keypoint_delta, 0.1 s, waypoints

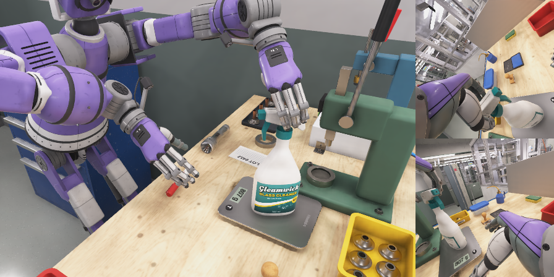R -46 410 574, 71 68 17, 23 0 -97, 96, tips 15 -13 123, 21 104 125, 4 106 125, -12 107 122. L 156 282 548, 35 94 1, -2 0 100, 48, tips 15 -16 124, 21 -78 125, 4 -78 125, -13 -79 121. Camera 555, 0 52 85, 100 0 0

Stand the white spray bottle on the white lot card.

R500500501501500498500500497t500500500i500501500m500500500r500500500 L499494499497500512498500487t500506500i500494500m500494500r500494500
